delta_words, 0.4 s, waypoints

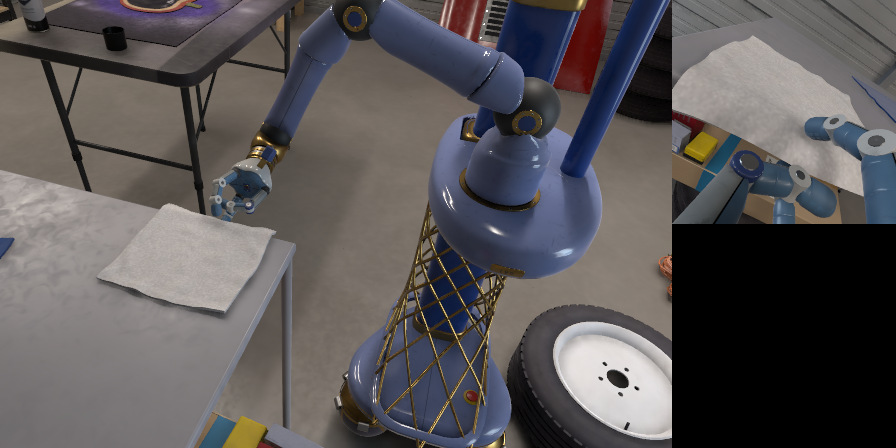R -161 590 679, -27 18 -95, -96 0 27, 40, tips 0 28 103, 24 14 146, -24 14 146. Camera 1535, 4 65 76, 100 -7 0

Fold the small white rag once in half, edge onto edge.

R right 0 close 11t500500500i492495498m507495498
